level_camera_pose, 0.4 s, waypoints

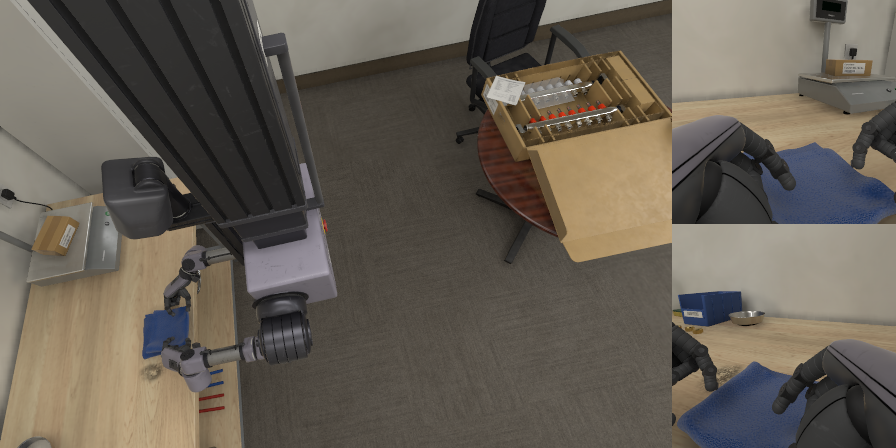R -707 1331 319, 4 75 -66, -93 -22 -30, 21, tips 15 21 125, 23 72 126, 5 43 74, -11 40 66, -27 38 59. L -687 1330 206, -21 75 63, 97 22 5, 22, tips 15 -21 124, 23 -72 125, 5 -43 74, -11 -40 66, -27 -37 59. Base. Camera 1386, -8 89 44, 100 9 0
R323833330504575434407478470021t500500500i500500500m500500500r500500500l500500500 L328833302479575563597522505022t500500500i500500500m500500500r500500500l500500500 B500500500

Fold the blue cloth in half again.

R318827338507580440403491476021r500500499 L322824295484579559599510514022r500500499
